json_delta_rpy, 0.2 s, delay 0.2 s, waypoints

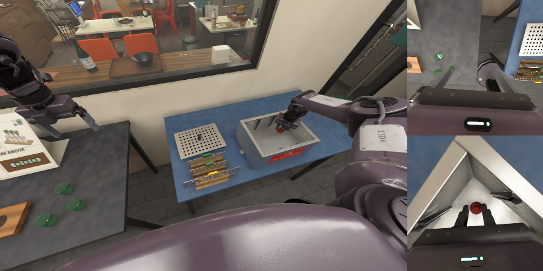R 534 -615 72, 19 -18 -96, -68 -73 0, 30. L 514 328 363, 0 0 -100, 0 -100 0, 110. Base. Camera 128 -20 720, 58 -15 -80, -24 -97 0

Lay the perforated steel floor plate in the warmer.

{"right": {"position": {"x": -1.1, "y": -0.7, "z": -0.5}, "rotation": {"roll": -0.2, "pitch": 0.5, "yaw": -0.2}, "grip": 0.37}, "left": {"position": {"x": -0.1, "y": 0.7, "z": -0.5}, "rotation": {"roll": -0.1, "pitch": -0.1, "yaw": 0.0}}, "base": {"forward": -0.1, "left": 0.2, "turn_left": 0.0}}
